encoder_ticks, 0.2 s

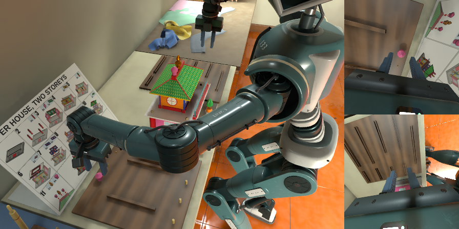R joints 113 49 -102 114 -74 89 -38, 402 -189 200, 0 0 -100, -98 -20 0, 30. L joints 92 71 -105 77 -86 78 -72, 463 507 57, 0 0 -100, 98 21 0, 46. Torso joints 300. Base. Camera -12 853 749, 38 -66 -65, -87 -49 0
3334,2604,891,3350,1204,3064,1617,30,3099,2857,859,2926,1066,2937,1225,46,300,0,0,2048

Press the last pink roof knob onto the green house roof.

3334,2604,891,3350,1204,3064,1617,30,3096,2855,858,2926,1064,2935,1226,46,300,0,0,2048
